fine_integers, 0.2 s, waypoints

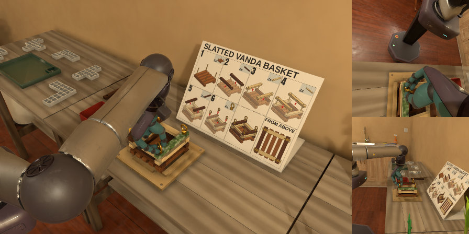R 488 -107 116, 44 -12 -89, -82 34 -46, 11, tips 14 34 123, 24 58 126, 6 60 124, -10 42 56, -22 42 51. Base. Camera 189 -617 672, 46 65 -61, 81 -58 -1
48783,-10688,11595,-15704,23038,-5165,1074,1424,3357,12348,2407,5831,12581,586,6031,12353,-974,4241,5599,-2166,4160,5108,0,0,0

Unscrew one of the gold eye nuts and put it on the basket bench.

48899,-10525,11995,-3849,29169,-6968,3701,1474,2110,12401,2352,7357,12480,588,7285,12467,-966,4051,6209,-2135,4009,5735,23,3,1
